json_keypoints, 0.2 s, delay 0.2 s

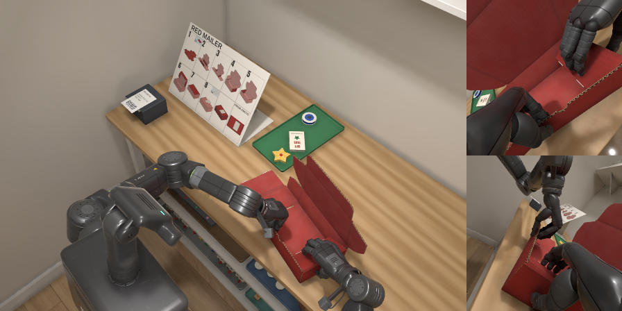R 507 -198 855, 8 37 -92, 20 90 38, 51, tips 15 15 124, 21 81 126, 4 82 125, -12 81 122, -27 79 109. L 495 -44 856, -7 1 -100, -97 25 7, 0, tips 15 -37 124, 22 -49 125, 4 -50 125, -13 -48 122, -27 -49 109. Base. Camera -24 -469 2045, 41 48 -78, 75 -66 -1
{"right": {"points": [497.5, -242.4, 965.5, 499.8, -230.0, 841.0, 513.8, -165.6, 868.1], "thumb": [14.8, 15.2, 124.0], "index": [21.1, 81.3, 125.6], "middle": [3.7, 81.6, 125.0], "ring": [-12.0, 80.7, 121.8], "little": [-27.4, 78.7, 109.1]}, "left": {"points": [503.8, -45.0, 975.5, 485.8, -41.1, 856.5, 505.2, -46.0, 855.1], "thumb": [14.9, -36.6, 124.1], "index": [21.8, -49.2, 125.3], "middle": [4.2, -49.6, 124.8], "ring": [-12.6, -48.3, 121.5], "little": [-27.2, -49.0, 109.3]}, "base": [0.0, 0.0, 0.000]}

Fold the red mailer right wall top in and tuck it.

{"right": {"points": [499.7, -226.3, 963.6, 500.8, -223.6, 841.1, 511.3, -177.0, 852.0], "thumb": [15.6, 22.8, 124.0], "index": [21.1, 75.4, 124.6], "middle": [3.7, 77.6, 125.0], "ring": [-12.0, 79.5, 121.8], "little": [-27.5, 76.1, 109.1]}, "left": {"points": [503.8, -45.1, 973.4, 485.5, -41.2, 854.4, 505.4, -46.2, 853.0], "thumb": [16.8, -60.5, 114.1], "index": [19.8, -40.2, 121.3], "middle": [4.2, -45.6, 121.8], "ring": [-10.9, -41.4, 117.8], "little": [-27.1, -48.9, 109.3]}, "base": [0.0, 0.1, 0.000]}
